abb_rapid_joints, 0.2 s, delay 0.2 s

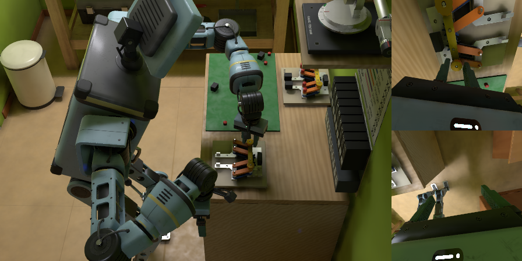R joints 108 87 -69 133 -80 101 -133, 329 -383 221, 0 0 -100, 0 -100 0, 110. L joints 109 15 -97 93 -95 82 145, 476 18 75, 0 0 -100, -92 39 0, 32. Torso joints 427. Base. Camera 417 -1182 1563, -7 64 -76, 100 5 -5
T_ROB_R: MoveAbsJ [107.8,87.3,-68.8,133.4,-80.0,100.8,-133.0], vmax, fine, tool0;
T_ROB_R: g_MoveTo 110.0;
T_ROB_L: MoveAbsJ [109.2,15.0,-96.8,92.6,-95.5,82.0,145.4], vmax, fine, tool0;
T_ROB_L: g_MoveTo 31.7;
Set_torso [427.4];
Set_base [0.0,0.0,0.0];

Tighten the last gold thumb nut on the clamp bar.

T_ROB_R: MoveAbsJ [107.9,87.3,-68.7,133.4,-80.0,100.9,-132.9], vmax, fine, tool0;
T_ROB_L: MoveAbsJ [109.4,15.0,-96.8,92.6,-95.4,82.0,167.7], vmax, fine, tool0;
T_ROB_L: g_MoveTo 0.0;
Set_base [-0.1,0.1,0.0];
